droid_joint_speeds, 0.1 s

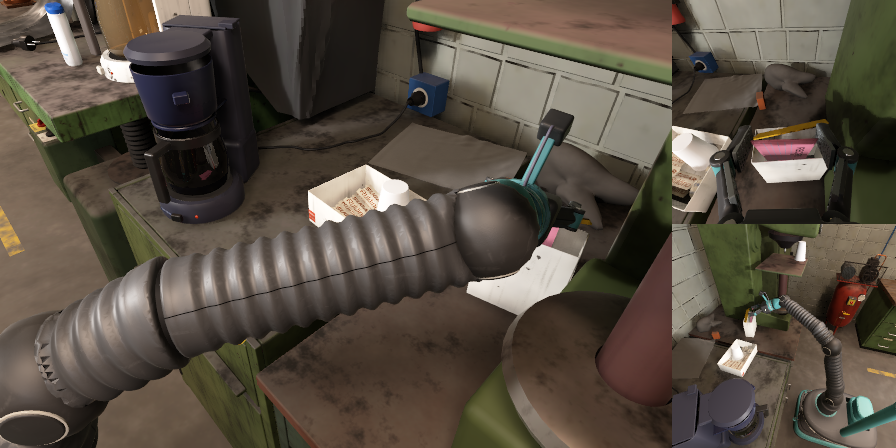R joints 32 18 63 52 53 124, 728 -241 978, 90 18 -40, 19 -98 -2, 75. Torso joints 129. Camera 236 -411 1306, 52 58 -62, 74 -67 -1

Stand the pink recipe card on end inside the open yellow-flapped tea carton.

[-0.04, 0.09, -0.08, -0.27, 0.07, 0.21, 0.28, 0.000]
